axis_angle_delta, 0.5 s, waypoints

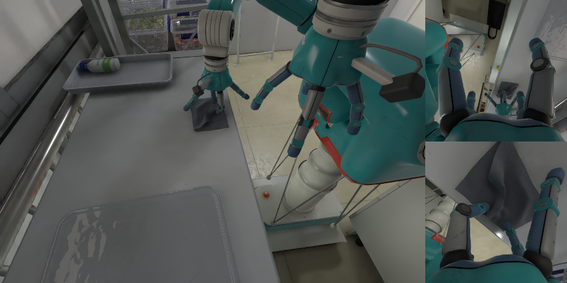R 463 -51 944, 0 -1 -100, 13 -99 1, 36, tips 0 -25 123, 92 0 112, 0 25 123, -95 0 110. L 361 198 1115, 0 -1 -100, 50 86 -1, 126, tips 0 73 123, 73 0 123, 0 -73 123, -73 0 123. Camera 523 410 1328, -6 -64 -77, -99 12 -2

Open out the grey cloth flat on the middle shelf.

right position: 0.0 -0.1 -1.2; rotation: 0.50 -0.57 0.65 0.1; gripper: 2.5; thumb: 0.0 0.6 -0.2; index: 0.3 0.0 -0.3; middle: 0.0 -0.9 -0.3; ring: -0.1 0.0 -0.1
left position: 0.0 0.0 0.0
